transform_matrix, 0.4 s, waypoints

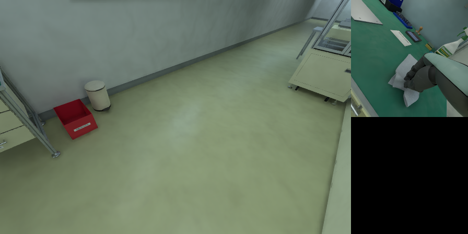R 476 -224 891, 6 -2 -100, 96 -26 7, 0, tips 15 38 125, 21 52 126, 5 50 126, -11 47 121, -28 49 110. Base. Camera -975 317 1430, 10 -73 -68, -98 -18 6
matrix: 0.257 0.964 0.064 0.476 0.966 -0.256 -0.016 -0.224 0.000 0.066 -0.998 0.891; gripper: 0.000; thumb: 0.015 0.038 0.125; index: 0.021 0.052 0.126; middle: 0.005 0.050 0.126; ring: -0.011 0.047 0.121; little: -0.028 0.049 0.110
base: 0.000 0.000 0.000

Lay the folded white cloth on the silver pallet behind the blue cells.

matrix: 0.257 0.928 0.269 0.494 0.966 -0.247 -0.070 -0.230 0.001 0.278 -0.961 0.957; thumb: 0.017 0.053 0.121; index: 0.020 0.045 0.124; middle: 0.005 0.044 0.124; ring: -0.010 0.047 0.121; little: -0.029 0.049 0.110
